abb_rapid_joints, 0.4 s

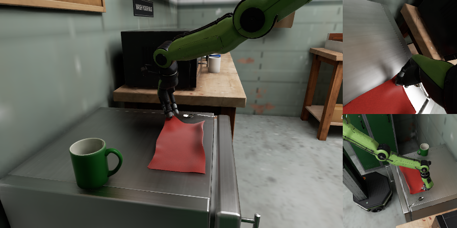R joints 44 26 26 -65 43, 544 -471 44, -27 22 -94, 42 -85 -32, 0, tips 16 43 126, 22 53 126, 4 55 127, -13 47 121. Torso joints 878. Camera 389 282 354, 18 -91 -37, -98 -19 -2
MoveAbsJ [43.8,25.6,25.7,-64.6,42.6], vmax, fine, tool0;
g_MoveTo 0.0;
Set_thumb [15.8,42.6,125.6];
Set_index [21.9,52.6,126.3];
Set_middle [4.4,54.8,127.3];
Set_ring [-12.9,47.0,121.1];
Set_torso [878.3];

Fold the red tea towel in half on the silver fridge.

MoveAbsJ [45.8,26.2,19.6,-60.9,42.7], vmax, fine, tool0;
g_MoveTo 0.4;
Set_thumb [16.4,59.5,119.7];
Set_index [20.4,41.8,122.1];
Set_middle [4.1,48.3,123.9];
Set_ring [-12.9,46.9,121.1];
